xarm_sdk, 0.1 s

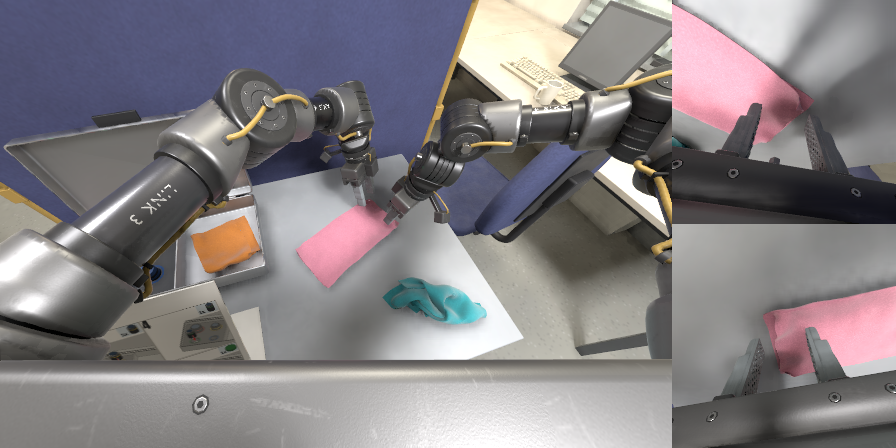R 519 -158 49, 13 20 -97, -70 71 5, 46. L 584 -86 48, -23 -25 -94, 87 -49 -8, 47. Base. Head 0 56. Camera 121 -1 596, 56 0 -83, 0 -100 0
right.set_servo_cartesian([518.9, -158.0, 48.6, 176.8, 13.6, -136.5])
right.set_gripper_position(353)
left.set_servo_cartesian([584.4, -86.0, 48.2, -175.4, 19.2, 61.8])
left.set_gripper_position(366)
base.move(0.0, 0.0, 0.0)
head.move(-0.1, 56.2)

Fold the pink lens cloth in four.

right.set_servo_cartesian([519.6, -157.9, 49.0, 176.5, 13.9, -138.9])
left.set_servo_cartesian([592.6, -92.1, 48.0, -176.4, 19.8, 59.4])
left.set_gripper_position(387)
